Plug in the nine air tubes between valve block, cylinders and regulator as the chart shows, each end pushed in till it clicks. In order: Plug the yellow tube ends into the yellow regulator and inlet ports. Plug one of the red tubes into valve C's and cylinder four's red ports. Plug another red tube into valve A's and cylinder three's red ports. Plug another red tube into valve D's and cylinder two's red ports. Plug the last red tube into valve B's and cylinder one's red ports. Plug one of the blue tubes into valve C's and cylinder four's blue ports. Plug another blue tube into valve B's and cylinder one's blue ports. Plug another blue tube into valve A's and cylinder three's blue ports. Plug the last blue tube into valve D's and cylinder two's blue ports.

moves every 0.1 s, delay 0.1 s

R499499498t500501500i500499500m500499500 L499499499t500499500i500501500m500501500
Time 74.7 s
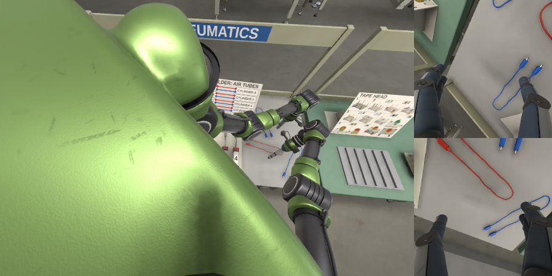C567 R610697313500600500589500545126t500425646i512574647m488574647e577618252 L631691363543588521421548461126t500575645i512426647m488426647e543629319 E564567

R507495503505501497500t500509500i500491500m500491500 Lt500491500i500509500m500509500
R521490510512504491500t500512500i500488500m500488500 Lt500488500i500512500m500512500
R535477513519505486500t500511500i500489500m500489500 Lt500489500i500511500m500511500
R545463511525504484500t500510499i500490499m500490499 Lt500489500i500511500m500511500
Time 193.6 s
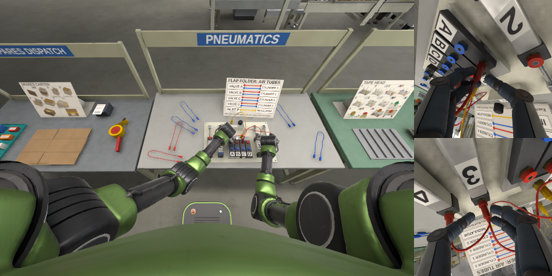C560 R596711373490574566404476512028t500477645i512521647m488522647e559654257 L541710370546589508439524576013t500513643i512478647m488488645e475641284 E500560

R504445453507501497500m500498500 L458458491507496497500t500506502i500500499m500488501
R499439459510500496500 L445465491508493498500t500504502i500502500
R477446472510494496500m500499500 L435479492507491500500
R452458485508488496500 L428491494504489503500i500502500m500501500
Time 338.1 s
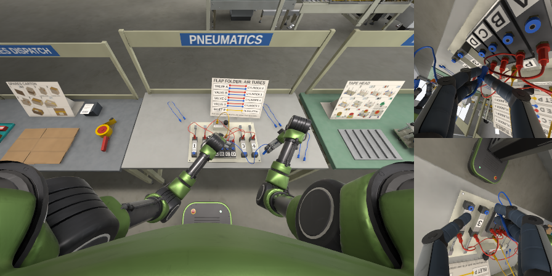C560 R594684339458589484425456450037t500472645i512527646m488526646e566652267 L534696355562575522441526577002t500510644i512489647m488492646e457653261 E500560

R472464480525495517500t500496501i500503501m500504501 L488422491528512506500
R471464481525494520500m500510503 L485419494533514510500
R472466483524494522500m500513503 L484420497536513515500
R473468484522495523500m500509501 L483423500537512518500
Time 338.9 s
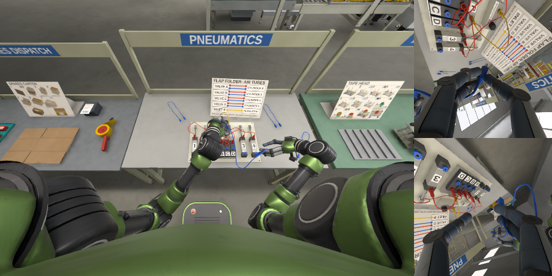C560 R575661329420557520454463420042t500471645i512527647m488532647e557655247 L525644354548564560470448580002t500510644i512489647m488492646e450655250 E500560

R477474486518496528500m500496500 L480432500534500527500
R477475487518495529500 L480433500533497528500
R478476488517494529500 L480434501532494528500
R479476488516493528500m500498499 L480434502531492528500
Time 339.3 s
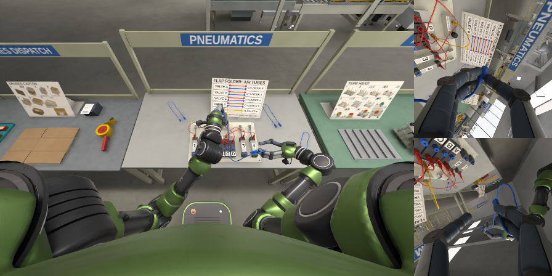C560 R567651325405522524470469410040t500471645i512527647m488529647e551655242 L518620355529548583493415552002t500510644i512489647m488492646e449655250 E500560

R479476488515493528500 L478433502530489528500
R478476488515492528500 L477433502530486528500
R477476488514490528500 L475431501529483527500
R477475488514488528500 L473430502528480526500
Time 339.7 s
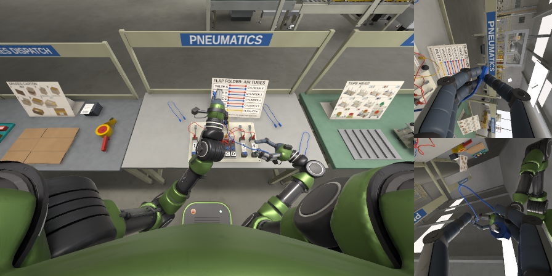C560 R559642321402486516488479403039t500471645i512528647m488527646e547655239 L509596357504521598521404520002t500510644i512489647m488492646e452655252 E500560

R476474488513486527500 L470431503525478524500
R476473489513484526500 L469435504522478521500
R474471488512482525500 L471445504518480516500
R474471487512481523500 L476457502514484511500
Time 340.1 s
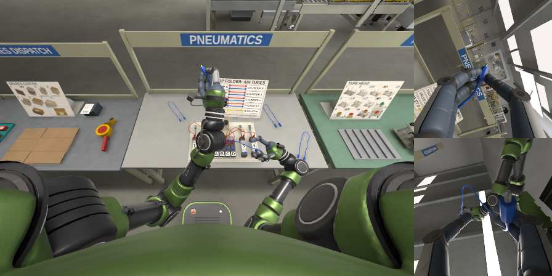C560 R551632317411454494510494401039t500471645i512528647m488527646e547654236 L499572358477489597545411501002t500510644i512489647m488492646e458653259 E500560

R486486482509485516500 L483473501508490506500
R504506478
R517521476
R521524477 L499499497501500500500
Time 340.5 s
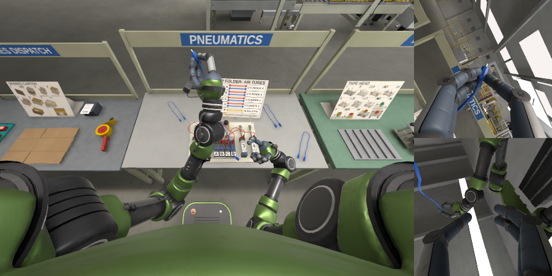C560 R549628310423441476525506403039t500471645i512528647m488527646e549654235 L494563359467478592552414498002t500510644i512489647m488492646e462652263 E500560

R518521480
R514518483
R511515487
R509512489
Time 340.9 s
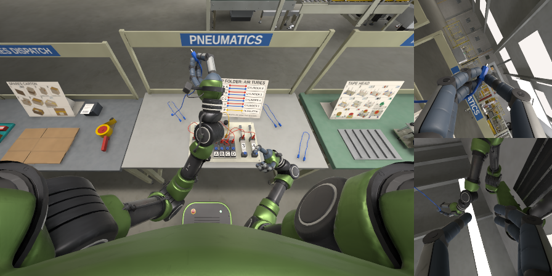C560 R555636304423441476525506403039t500471645i512528647m488527646e547654236 L493563359467478592552415498002t500510644i512489647m488492646e461652263 E500560

R508510490 L499499499
R508509490
R507509490
R507508491
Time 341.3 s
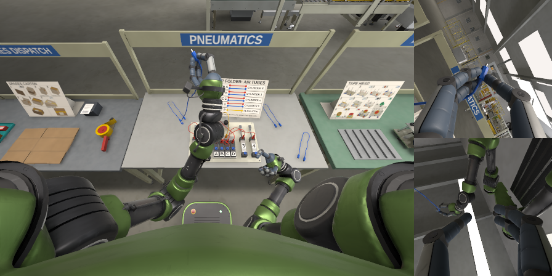C560 R558640301423441476525506403039t500471645i512528647m488527646e547654237 L494563359467478592552415498002t500510644i512489647m488492646e462652263 E500560

R504506494
hold
R500500498
hold
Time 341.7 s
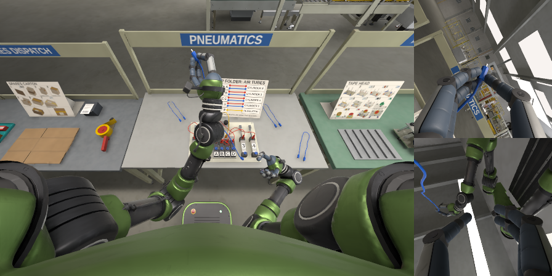C560 R560642299423441476525506403039t500471645i512528647m488527646e547654237 L494563359467478592552415498002t500510644i512489647m488492646e462652263 E500560

hold
hold
hold
hold
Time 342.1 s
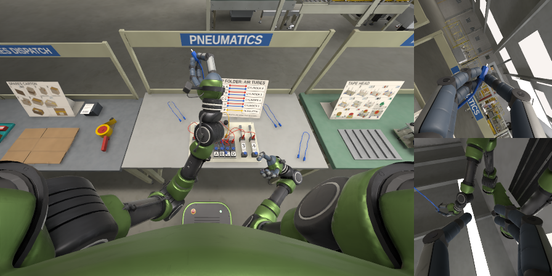C560 R560642299423441476525506404039t500471645i512528647m488527646e547654238 L494563359467478592552414498002t500510644i512489647m488492646e462652264 E500560

hold
hold
hold
hold
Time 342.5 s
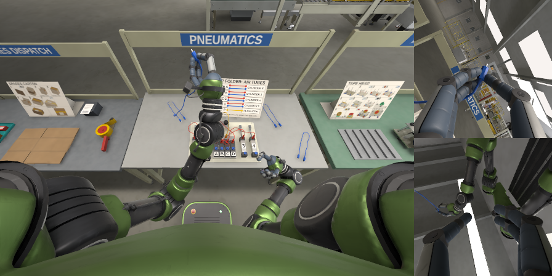C560 R560642299423441476525507404039t500471645i512528647m488527646e547654238 L494563359467478592552414498002t500510644i512489647m488492646e462652263 E500560

hold
hold
hold
hold
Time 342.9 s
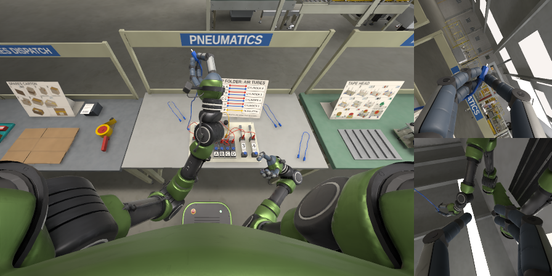C560 R560642299423441476525507404039t500471645i512528647m488527646e547654238 L494563359467478592552414498002t500510644i512489647m488492646e462652263 E500560

hold
hold
hold
hold
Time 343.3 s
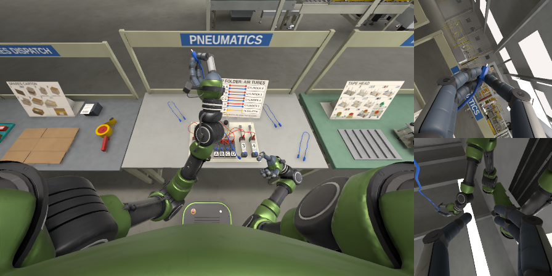C560 R560642299423441476525507404039t500471645i512528647m488527646e547654238 L494563359467478592552414498002t500510644i512489647m488492646e462652263 E500560

hold
hold
hold
hold
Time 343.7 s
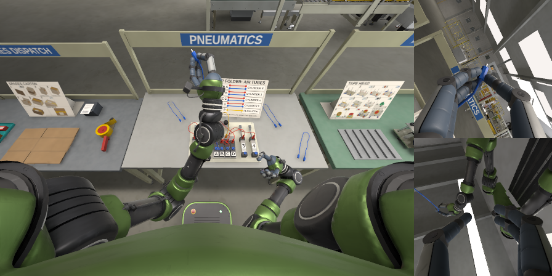C560 R560642299423441476525506404039t500471645i512528647m488527646e547654238 L494563359467478592552414498002t500510644i512489647m488492646e462652263 E500560

hold
hold
hold
hold
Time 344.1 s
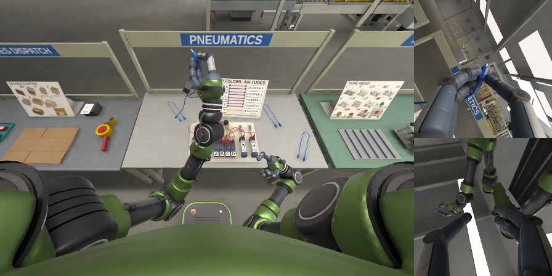C560 R560642299423441476525506404039t500471645i512528647m488527646e547654237 L494563359467478592552414498002t500510644i512489647m488492646e462652263 E500560

hold
hold
hold
hold
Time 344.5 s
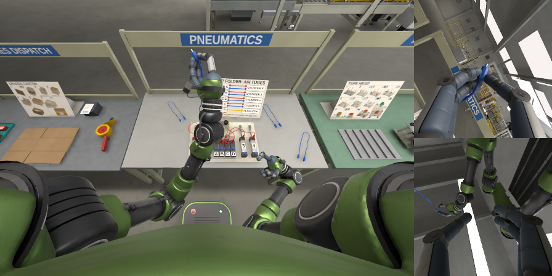C560 R560642299423441476525507404039t500471645i512528647m488527646e547654238 L494563359467478592552414498002t500510644i512489647m488492646e462652263 E500560

hold
hold
hold
hold
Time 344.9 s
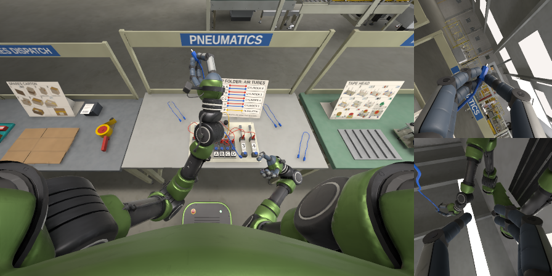C560 R560642299423441476525507404039t500471645i512528647m488527646e547654238 L494563359467478592552414498002t500510644i512489647m488492646e462652263 E500560

hold
hold
hold
hold
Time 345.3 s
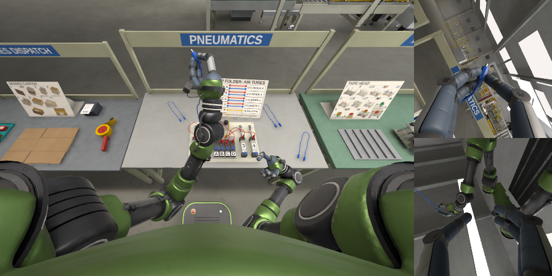C560 R560642299423441476525507404039t500471645i512528647m488527646e547654238 L494563359467478592552414498002t500510644i512489647m488492646e462652263 E500560

hold
hold
hold
hold
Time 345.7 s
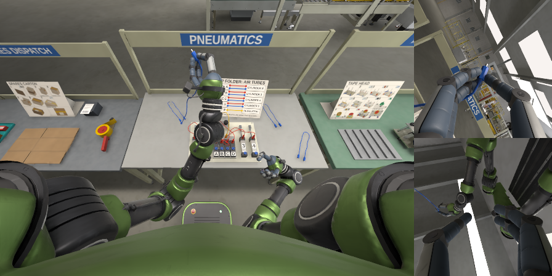C560 R560642299423441476525507404039t500471645i512528647m488527646e547654238 L494563359467478592552414498002t500510644i512489647m488492646e462652263 E500560

hold
hold
hold
hold
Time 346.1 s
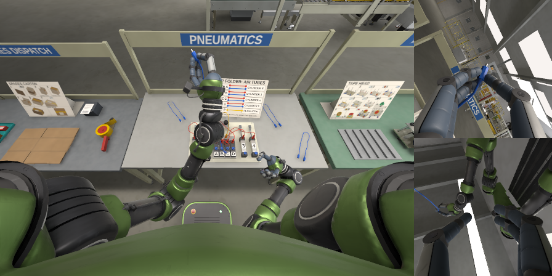C560 R560642299423441476525507404039t500471645i512528647m488527646e547654238 L494563359467478592552414498002t500510644i512489647m488492646e462652263 E500560

hold
hold
hold
hold
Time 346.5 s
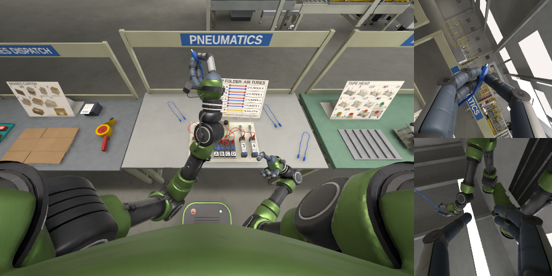C560 R560642299423441476525507404039t500471645i512528647m488527646e547654238 L494563359467478592552414498002t500510644i512489647m488492646e462652263 E500560

hold
hold
R491503507493491492500t500505500i500495500m500496500
R483506514486482484500
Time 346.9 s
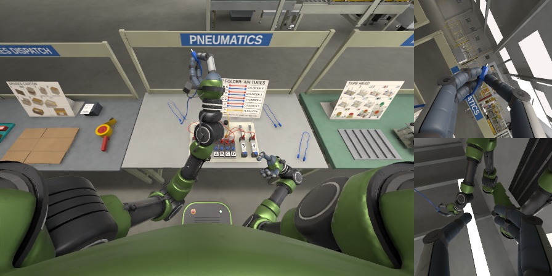C560 R560642299423441476526506404039t500471645i512528647m488527646e547654238 L494563359467478592552414498002t500510644i512489647m488492646e462652263 E500560

R478508519480478476500i500495500
R478508519478480473500t500501500i500499500m500499500
R478508519477486470500t500504499i500496499m500497500
R479507517476493467500t500502500i500498500
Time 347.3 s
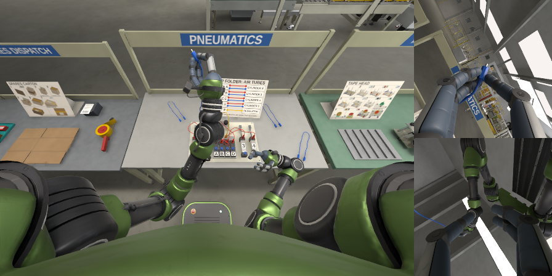C560 R552645306416456468546475415031t500476645i512523647m488524646e552655242 L494563359467478592552414498002t500510644i512489647m488492646e462652263 E500560

R479506516477499465500t500504499i500496499
R480506516478503464500t500510497i500492498m500493498
R479505516480506464500t500500501i500501500m500500501
R479505516482509463500i500502501
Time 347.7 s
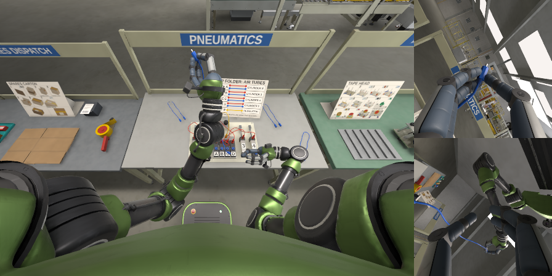C560 R545648312404486474529436429019t500483644i512517645m488519645e554655244 L494563359467478592552414498002t500510644i512489647m488492646e462652263 E500560

R479505516484511463500
R478506516486513463500m500501500
R477507517489516463500
R475507517492519464500t500499500
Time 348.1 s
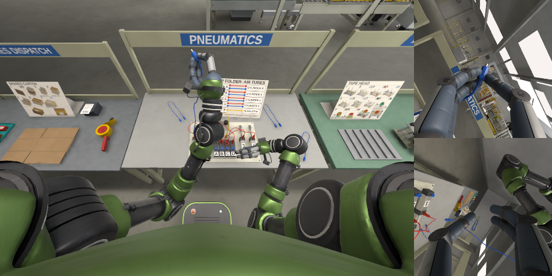C560 R538652318404525486487419442025t500478646i512521647m488521647e554655243 L494563359467478592552414498002t500510644i512489647m488492646e462652263 E500560

R474508518499522466500
R473508518506524469500
R473509518513523473500
R473510518519520475500
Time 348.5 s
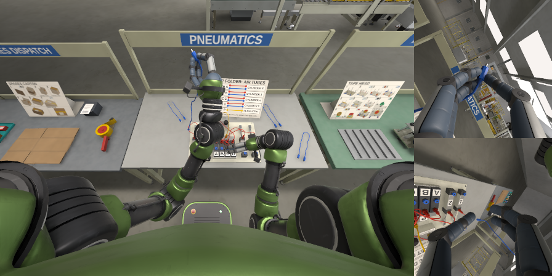C560 R529656326421561509442433453026t500478646i512521647m488521646e555655240 L494563359467478592552414498002t500510644i512489647m488492646e462652263 E500560

R473511519524515477500
R472513521528510478500
R470516524531504479500
R468518525531499479500
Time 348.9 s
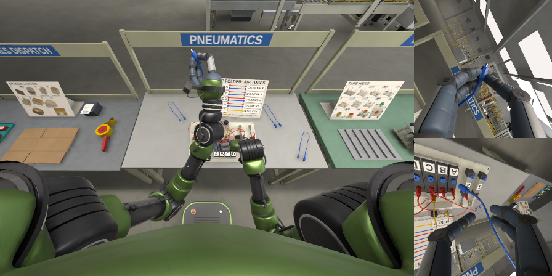C560 R520660334445573541420467451026t500478646i512521647m488521646e560654231 L494563359467478592552414498002t500510644i512489647m488492646e462652264 E500560

R470519524525497483500
R475518520517496489500
R484514514509498495500
R491508507505499498500
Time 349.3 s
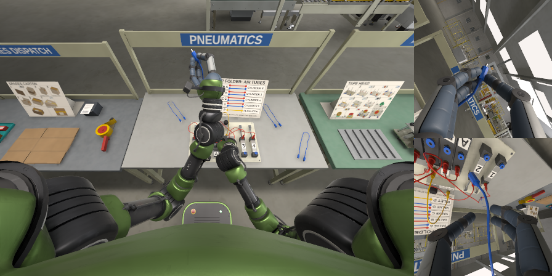C560 R511666343456568559418497443026t500478646i512521647m488521646e566653231 L494563359467478592552414498002t500510644i512489647m488492646e462652264 E500560

R497503502502500499500
R499501500
hold
hold
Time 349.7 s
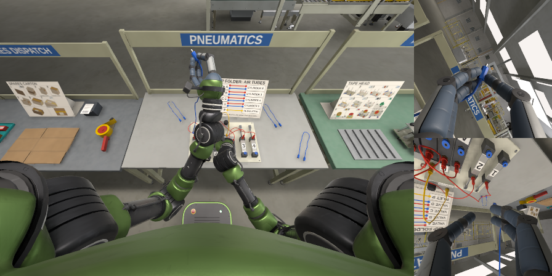C560 R509667344457567561418500443026t500478646i512521647m488521646e566654232 L494563359467478592552414498002t500510644i512489647m488492646e462652264 E500560

hold
hold
hold
R500500499
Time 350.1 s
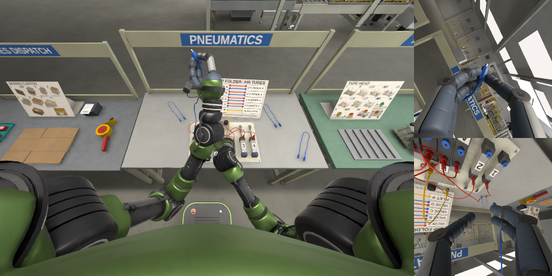C560 R509667344457567561418500443026t500478646i512521647m488521646e566654232 L494563359467478592552414498002t500510644i512489647m488492646e462652263 E500560

hold
hold
hold
hold
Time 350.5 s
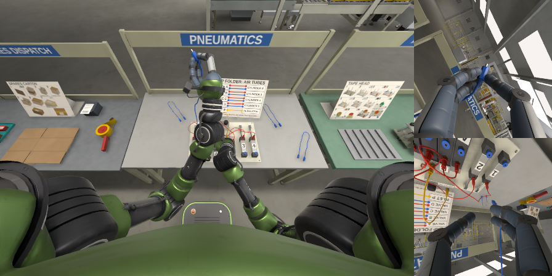C560 R509667344457567561418500443026t500478646i512521647m488521646e566654232 L494563359467478592552414498002t500510644i512489647m488492646e462652264 E500560

hold
hold
hold
hold
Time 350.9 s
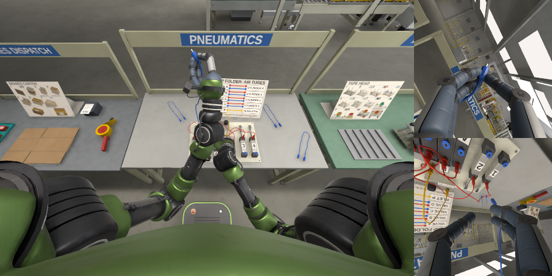C560 R509668344457567561418500443026t500478646i512521647m488521646e566654232 L494563359467478592552414498002t500510644i512489647m488492646e462652263 E500560

hold
hold
hold
hold
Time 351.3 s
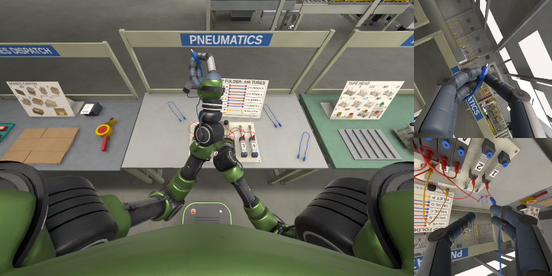C560 R509668344457567561418500443026t500478646i512521647m488521646e566654232 L494563359467478592552414498002t500510644i512489647m488492646e462652263 E500560

hold
hold
hold
hold
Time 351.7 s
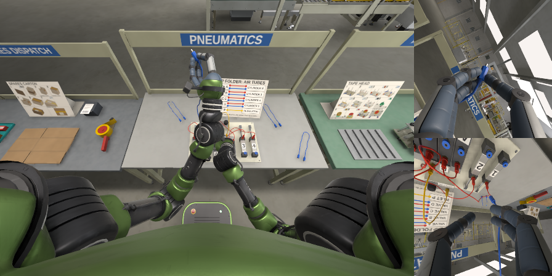C560 R509668344457567561418500443026t500478646i512521647m488521646e566654232 L494563359467478592552414498002t500510644i512489647m488492646e462652263 E500560

hold
hold
hold
hold
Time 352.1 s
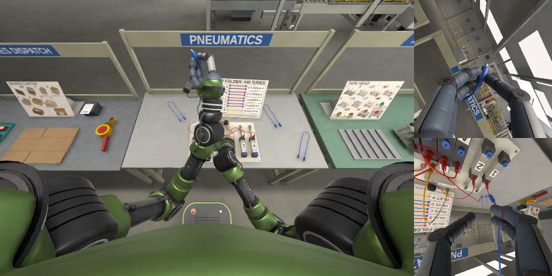C560 R509668344457567561418500443026t500478646i512521647m488521646e566654232 L494563359467478592552414498002t500510644i512489647m488492646e462652263 E500560

hold
hold
hold
hold
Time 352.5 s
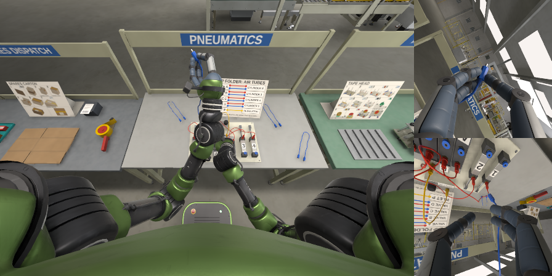C560 R509668344457567561418500443026t500478646i512521647m488521646e566654232 L494563359467478592552414498002t500510644i512489647m488492646e462652263 E500560

hold
hold
hold
hold
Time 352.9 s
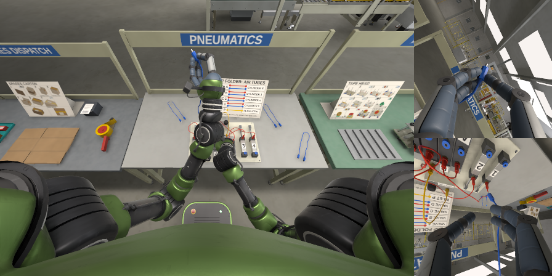C560 R509668344457567561418500443026t500478646i512521647m488521646e566654232 L494563359467478592552414498002t500510644i512489647m488492646e462652263 E500560

hold
hold
hold
hold
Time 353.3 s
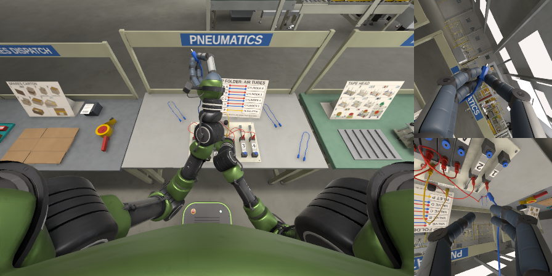C560 R509668344457567561418500443026t500478646i512521647m488521646e566654232 L494563359467478592552414498002t500510644i512489647m488492646e462652263 E500560

hold
hold
hold
hold
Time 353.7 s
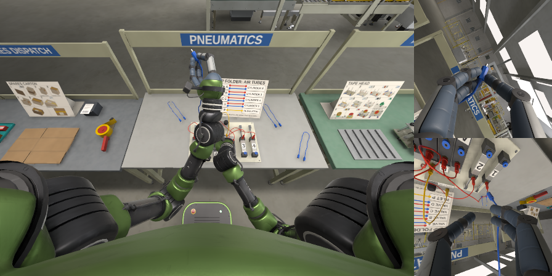C560 R509668344457567561418500443026t500478646i512521647m488521646e566654232 L494563359467478592552414498002t500510644i512489647m488492646e462652263 E500560

hold
hold
hold
hold
hold
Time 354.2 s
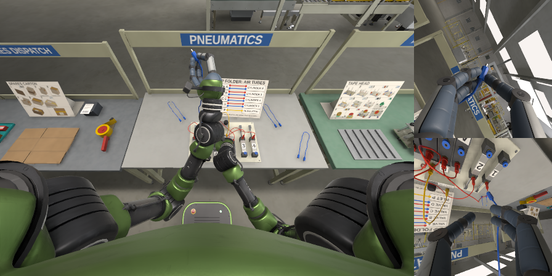C560 R509668344457567561418500443026t500478646i512521647m488521646e566654232 L494563359467478592552414498002t500510644i512489647m488492646e462652263 E500560

hold
hold
R493511500509495496500
R486522502518489492500
R480530504525483489500
